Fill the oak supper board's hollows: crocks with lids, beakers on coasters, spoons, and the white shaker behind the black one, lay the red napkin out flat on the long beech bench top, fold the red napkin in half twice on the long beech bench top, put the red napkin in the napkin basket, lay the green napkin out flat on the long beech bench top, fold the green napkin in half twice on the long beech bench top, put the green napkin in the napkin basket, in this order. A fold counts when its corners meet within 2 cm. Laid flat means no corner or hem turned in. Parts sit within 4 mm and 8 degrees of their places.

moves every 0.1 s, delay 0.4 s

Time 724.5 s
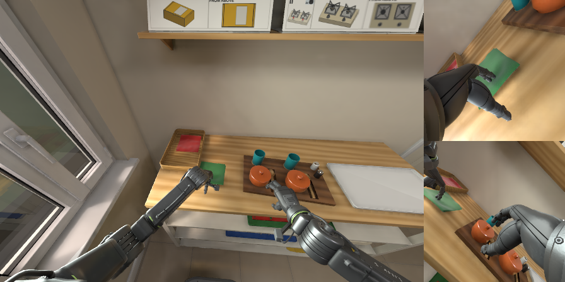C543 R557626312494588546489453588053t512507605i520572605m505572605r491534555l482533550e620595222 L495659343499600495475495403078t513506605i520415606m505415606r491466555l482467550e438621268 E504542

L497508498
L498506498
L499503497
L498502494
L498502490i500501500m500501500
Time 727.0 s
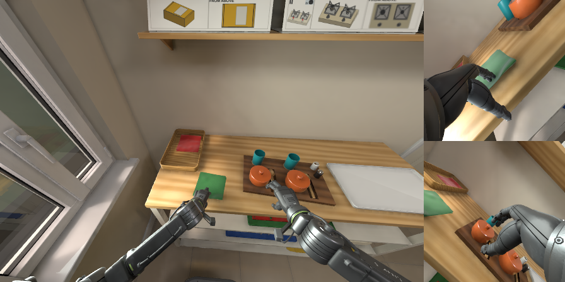C543 R557626313494588546489453588053t512507605i520572605m505572605r491534555l482533550e620595223 L494665322505598521475521406078t513506605i520415606m506416605r491466555l482467550e428627241 E504542

L500510484523501494500m499503500e531501446
L500511483522501494500e533499452
L500513482521501495500m500501500e518498471
L501514481521501495500t500499500e497498496
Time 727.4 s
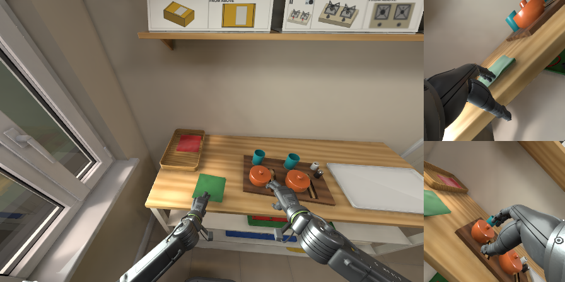C543 R557626313494588546489453588053t512507605i520572605m505572605r491534555l482533550e620595223 L493668320512589545478546414077t513506605i520416605m506417606r491466555l482467550e430627227 E504542

L501512482521501494500m501500500e483499514
L501509484521502493500i500503501m500501500
L500504486517502494500t500496500i500508501m500501500
L500501487513502495500i500505501m500503500
